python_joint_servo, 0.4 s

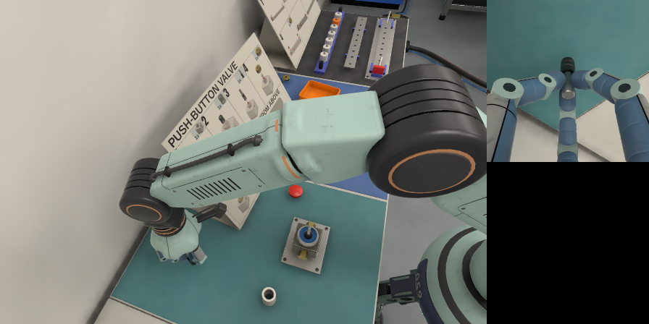R joints 1 35 75 0 60 -91, 577 -5 92, 0 0 -100, 0 100 0, 7, tips 0 -11 146, 10 6 145, -10 5 146. Torso joints 255. Base. Camera 391 218 723, 12 -59 -80, -99 -9 -8
arm.servo_j([0.009, 0.615, 1.316, 0.001, 1.054, -1.580])
arm.gripper.move(0.007)
arm.move_thumb(0.000, -0.011, 0.146)
arm.move_index(0.010, 0.006, 0.145)
arm.move_middle(-0.010, 0.005, 0.146)
torso.move(0.255)
base.move(0.000, 0.000, 0.000)

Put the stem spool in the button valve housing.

arm.servo_j([0.025, 0.466, 1.362, 0.004, 1.158, -1.597])
arm.gripper.move(0.000)
arm.move_thumb(0.000, -0.001, 0.141)
arm.move_index(-0.002, -0.001, 0.139)
arm.move_middle(0.002, -0.001, 0.139)
